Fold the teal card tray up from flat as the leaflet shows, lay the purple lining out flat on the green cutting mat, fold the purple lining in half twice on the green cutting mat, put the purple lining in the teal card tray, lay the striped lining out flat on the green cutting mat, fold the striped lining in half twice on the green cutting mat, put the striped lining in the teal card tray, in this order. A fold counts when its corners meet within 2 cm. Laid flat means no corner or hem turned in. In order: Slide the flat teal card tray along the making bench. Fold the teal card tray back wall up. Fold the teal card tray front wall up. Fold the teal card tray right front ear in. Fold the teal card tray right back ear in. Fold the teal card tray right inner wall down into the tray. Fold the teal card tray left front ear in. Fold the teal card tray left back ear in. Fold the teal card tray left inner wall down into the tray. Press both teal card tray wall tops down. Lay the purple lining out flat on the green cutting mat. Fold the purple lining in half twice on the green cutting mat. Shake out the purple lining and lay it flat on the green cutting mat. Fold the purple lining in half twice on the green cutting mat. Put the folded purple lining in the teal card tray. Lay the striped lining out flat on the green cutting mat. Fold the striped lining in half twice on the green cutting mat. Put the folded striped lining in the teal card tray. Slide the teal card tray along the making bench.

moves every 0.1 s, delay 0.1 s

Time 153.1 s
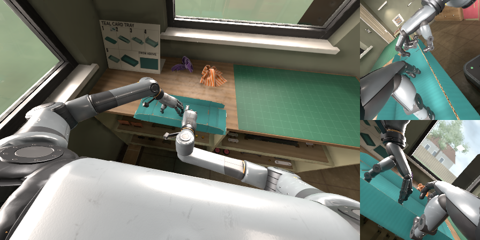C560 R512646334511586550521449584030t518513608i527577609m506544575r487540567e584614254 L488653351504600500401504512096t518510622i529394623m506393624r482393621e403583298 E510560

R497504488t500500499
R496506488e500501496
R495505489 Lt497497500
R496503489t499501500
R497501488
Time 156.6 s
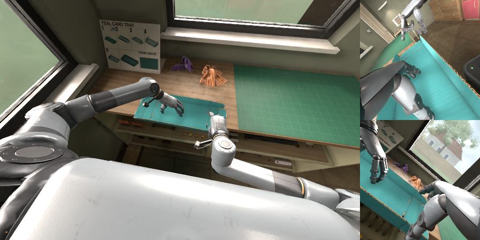C560 R544639321507590542515457589070t517487622i529605624m506544575r487540567e616594234 L488653350504600499401504512096t517511622i529394623m506393624r482393621e403583298 E510560

R520504500
R517504501
R513503502e507487496
hold
R501501503
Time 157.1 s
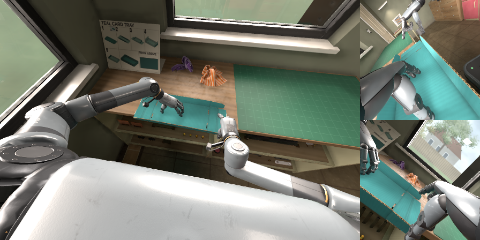C560 R553640319507590542516457589070t517487622i529605624m506544575r487540567e620587231 L488653350504600500401504512096t517511622i529394623m506393624r482393621e403583298 E510560

hold
hold
hold
hold
hold
hold
hold
hold
hold
hold
Lt497497500
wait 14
R495513509
R492522514
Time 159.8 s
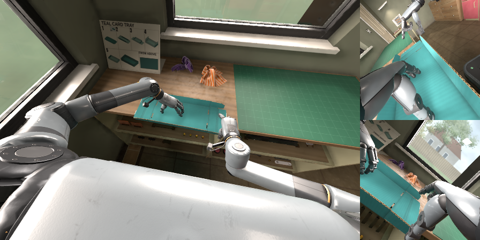C560 R554640320508590542516457589070t517487622i529605624m506544575r487540567e620587231 L488653350504600500401504512096t517510621i529394623m506393625r482393621e403583298 E510560

R495516514
R501505512
R504499513
R505498515
R504498517e501497509
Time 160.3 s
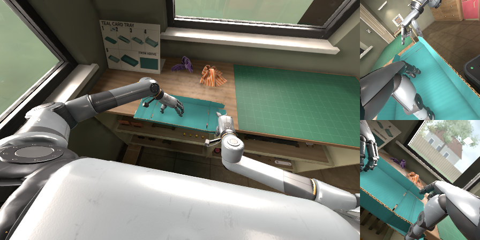C560 R553645326508590542515457589071t517487622i529605624m506544575r487540567e617591234 L488653350504600500401504512096t517510621i529394623m506393625r482393621e403583298 E510560

R502498519
R500498521
R497498522 Lm500514503
R493498521
R491499520t499501501
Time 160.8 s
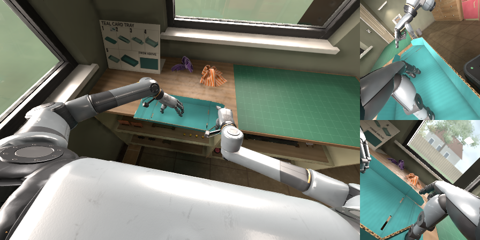C560 R553643336508591542516457589071t517486622i529605624m506544575r487540567e616593241 L488653350504600500401504512096t517511621i529394623m506393625r482393621e403583298 E510560

R488498519
R487499517e491507516
R484500514
R483501511t501501501
R482502508
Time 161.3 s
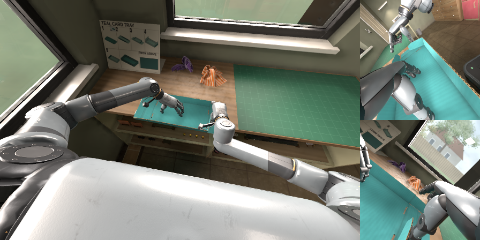C560 R546642342508590542515457589070t516487622i529605624m506544575r487540567e611596247 L488653350504600499401504512096t517511621i529394623m506393625r482393621e403583298 E510560

R482502506
R483502504
R484502502t501500500e491505508
R486503500
R488504499t501499500
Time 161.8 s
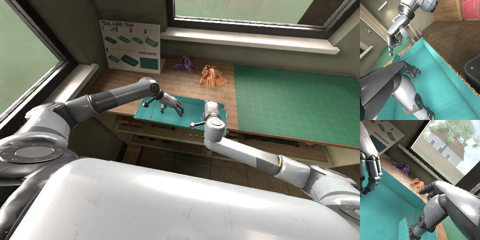C560 R537642343508590542515457589069t517488622i529605624m506544575r487540567e606601252 L488654350504600499401504512096t517511621i529394623m506393625r482393621e403583298 E510560

R490503499
R492503500
R495502501
R498502502
Rt501499500
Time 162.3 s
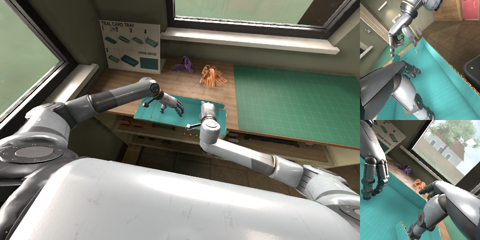C560 R534643342508590542515457589070t517488622i529605624m506544575r487540567e603603253 L488654350504600499401504512096t517511621i529394623m506393625r482393621e403583298 E510560

hold
hold
hold
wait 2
Rt500499500
hold
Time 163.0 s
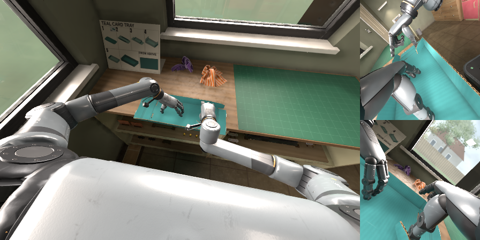C560 R534643342508590542516457589070t518487622i529605624m506544575r487540567e603603253 L488654350504600499401504512096t517511621i529394623m506393625r482393621e403583298 E510560

hold
Lm500515503
Rt499500500
hold
hold
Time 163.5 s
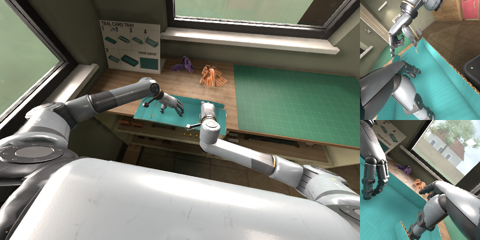C560 R534643342508590542516457589070t517487622i529605624m506544575r487540567e603603253 L488654350504600499401504512096t517511621i529394623m506393625r482393621e403583298 E510560

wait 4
Lm500515502
hold
R502502504
R506501506
R510500507t501499500
R514499507
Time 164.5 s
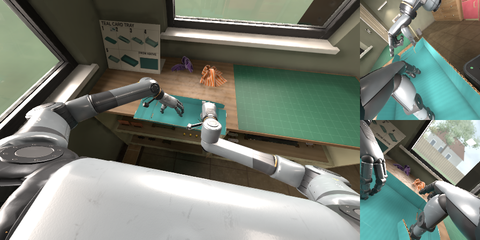C560 R535642343508590542515457589070t517487622i529605624m506544575r487540567e603602253 L488654350504600499401504512096t517511621i529394623m506393624r482393621e403583298 E510560

R518500505 Lm500514503
R520501503e514489493
R520501501t500501500
R518501498
R514501497499500500500
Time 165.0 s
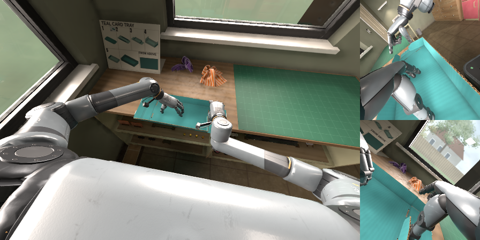C560 R546642343507590542516457589071t517487622i529605624m506544575r487540567e610597249 L488653350504600499401504512096t517511621i529394623m506393624r482393621e403583298 E510560

R509498499497500500500
R506496502493500501500
R505494504490501502500 Lm500514504
R507493506488501502500
R509493509486500502500e507483514
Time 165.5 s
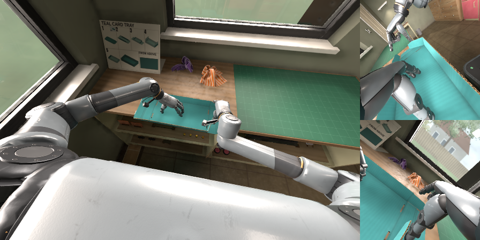C560 R550639341505595532517468593070t517487622i529605624m506544575r487540567e614593248 L488653350504600499401504512096t517511621i529394623m506393625r482393621e403583298 E510560

R511495513485500502500
R513497516485500502500
R514498519485500502500
R514498521484500503500 Lm500515502
R514500521484500503500
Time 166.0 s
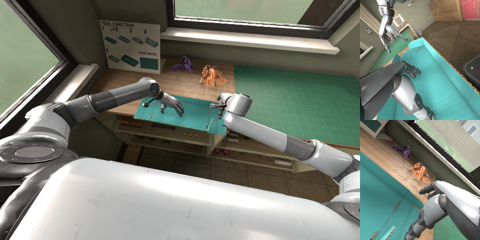C560 R558636348501600503518497598070t517487622i529605624m506544575r487540567e616583258 L488653350504600500401504512096t517510621i529394623m506393625r482393621e403583298 E510560

R514501520485500502500
R511504518485500502500
R507508516485500503500
R503513513485500503500
R500516510487500502500 Lm500514503
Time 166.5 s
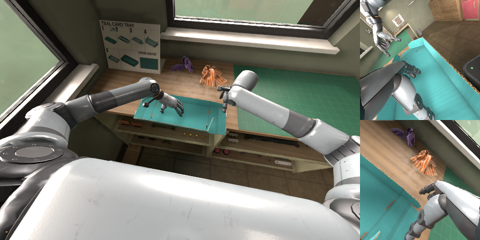C560 R563638354496597477517523596070t517487622i529605624m506544575r487540567e613580267 L488654350504600500401504512096t517511621i529394623m506393625r482393621e403583298 E510560

R498517508490500501500
R497516506493500501500
R497512504495500500500
hold
R499503503
